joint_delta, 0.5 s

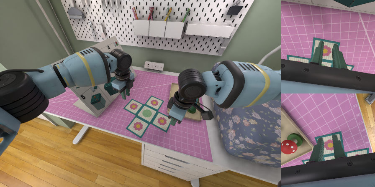R joints 129 44 -99 119 89 -83 23, 458 -176 66, 0 0 -100, -78 62 0, 22. L joints 125 8 -94 62 91 -86 -74, 628 38 67, 0 0 -100, 79 -62 0, 22. Torso joints 256. Base. Camera 239 -7 468, 70 -6 -71, -9 -100 0

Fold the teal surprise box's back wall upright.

R473513465499457538482500 L468497486476483531486500 B500500500
